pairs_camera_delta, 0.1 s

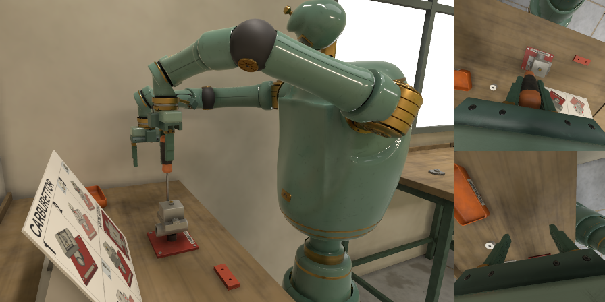R -262 37 1045, -3 97 24, 90 -7 43, 80. L -160 10 824, -2 97 23, 49 21 -84, 29. Base. Camera 444, 3 -97 -23

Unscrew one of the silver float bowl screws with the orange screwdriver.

R: position x=+0 y=+0 z=+0 | L: position x=+1 y=-5 z=-1 rotation rx=-0.1 ry=+3.9 rz=+1.2 grip=-29 | base forward=+0 left=+0 turn_left=+0.0
